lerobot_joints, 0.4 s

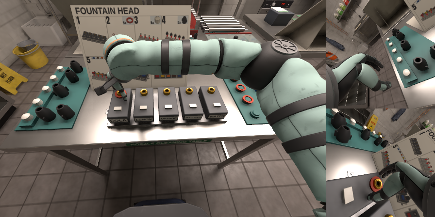R joints 111 27 -78 88 88 -76 78, 550 130 73, 0 0 -100, 81 59 0, 59, tips 13 3 105, 17 75 105, 3 75 105. L joints 104 125 -84 118 106 -68 56, 462 483 142, 0 0 -100, -96 -26 0, 42, tips 12 -12 104, 18 -67 105, 4 -67 105. Torso joints 130. Base. Head -3 37. Camera 226 -3 404, 59 -5 -81, -6 -100 2
{"right_j1.pos": 111.4, "right_j2.pos": 27.0, "right_j3.pos": -77.5, "right_j4.pos": 88.2, "right_j5.pos": 87.6, "right_j6.pos": -75.6, "right_j7.pos": 77.8, "right_grip.pos": 74, "right_thumb_x.pos": 12.7, "right_thumb_y.pos": 3.1, "right_thumb_z.pos": 104.8, "right_index_x.pos": 17.5, "right_index_y.pos": 75.2, "right_index_z.pos": 105.2, "right_middle_x.pos": 3.4, "right_middle_y.pos": 75.0, "right_middle_z.pos": 105.1, "left_j1.pos": 103.9, "left_j2.pos": 125.2, "left_j3.pos": -83.8, "left_j4.pos": 118.4, "left_j5.pos": 105.5, "left_j6.pos": -67.9, "left_j7.pos": 56.1, "left_grip.pos": 52, "left_thumb_x.pos": 12.3, "left_thumb_y.pos": -12.2, "left_thumb_z.pos": 104.0, "left_index_x.pos": 17.7, "left_index_y.pos": -66.9, "left_index_z.pos": 105.2, "left_middle_x.pos": 3.5, "left_middle_y.pos": -67.1, "left_middle_z.pos": 104.8, "t1.pos": 129.8, "forward.pos": 0.0, "left.pos": 0.0, "turn_left.pos": 0.0, "pan.pos": -3.4, "tilt.pos": 37.1}

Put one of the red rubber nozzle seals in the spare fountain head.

{"right_j1.pos": 112.3, "right_j2.pos": 27.2, "right_j3.pos": -77.0, "right_j4.pos": 88.1, "right_j5.pos": 89.0, "right_j6.pos": -76.3, "right_j7.pos": 77.6, "right_grip.pos": 74, "right_thumb_x.pos": 12.8, "right_thumb_y.pos": 3.2, "right_thumb_z.pos": 104.9, "right_index_x.pos": 17.6, "right_index_y.pos": 74.9, "right_index_z.pos": 105.3, "right_middle_x.pos": 3.5, "right_middle_y.pos": 75.3, "right_middle_z.pos": 105.1, "left_j1.pos": 103.9, "left_j2.pos": 125.2, "left_j3.pos": -83.8, "left_j4.pos": 118.4, "left_j5.pos": 105.5, "left_j6.pos": -67.9, "left_j7.pos": 56.1, "left_grip.pos": 52, "left_thumb_x.pos": 12.2, "left_thumb_y.pos": -11.9, "left_thumb_z.pos": 104.0, "left_index_x.pos": 17.7, "left_index_y.pos": -67.1, "left_index_z.pos": 105.2, "left_middle_x.pos": 3.5, "left_middle_y.pos": -67.1, "left_middle_z.pos": 104.8, "t1.pos": 129.8, "forward.pos": 0.0, "left.pos": 0.0, "turn_left.pos": 0.0, "pan.pos": -3.4, "tilt.pos": 37.1}
